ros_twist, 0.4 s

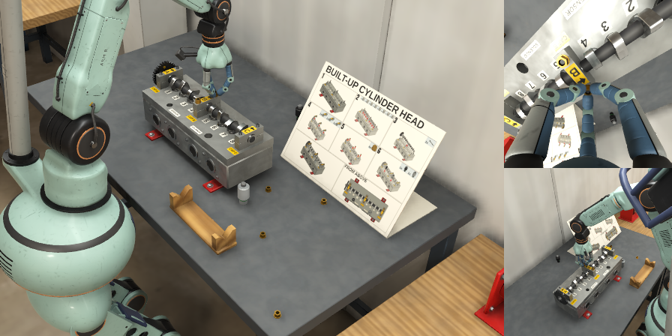R 423 86 1007, 0 0 -100, 91 42 0, 8, tips 0 -12 146, 11 6 147, -10 6 146. Base. Camera -476 -1208 1988, 49 61 -62, 79 -62 1

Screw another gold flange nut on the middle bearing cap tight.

twist: {linear: {x: 0.000, y: 0.001, z: 0.000}, angular: {x: 0.02, y: 0.01, z: -2.12}}
gripper: {position: 0.000}
thumb: {thumb_x: 0.000, thumb_y: 0.000, thumb_z: 0.000}
index: {index_x: 0.000, index_y: 0.000, index_z: 0.000}
middle: {middle_x: 0.000, middle_y: 0.000, middle_z: 0.000}
cmd_vel: {linear: {x: 0.000, y: 0.000}, angular: {z: 0.000}}
